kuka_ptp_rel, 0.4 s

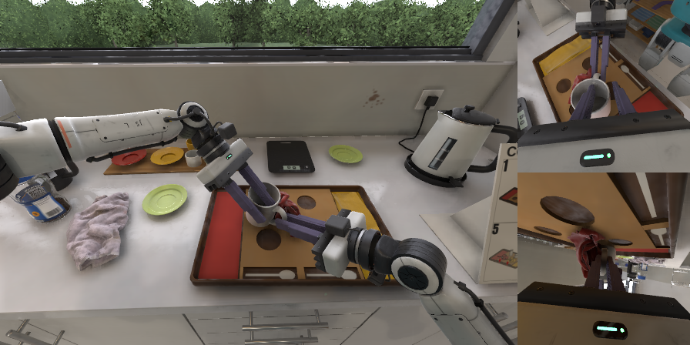R joints -2 29 -13 133 46 -53 167, 460 -82 67, 65 65 -39, -71 70 0, 14. L joints 95 20 -103 69 -39 70 95, 473 -35 95, -33 -59 -74, -85 52 -3, 42. Torso joints 337. Base. Head -3 39. Camera 156 -5 467, 78 -4 -63, -5 -100 0

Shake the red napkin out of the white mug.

R: GRIP(0.2)
L: PTP_REL {A1 -0.37, A2 -0.30, A3 0.20, A4 0.17, A5 0.33, A6 -0.36, A7 0.26}
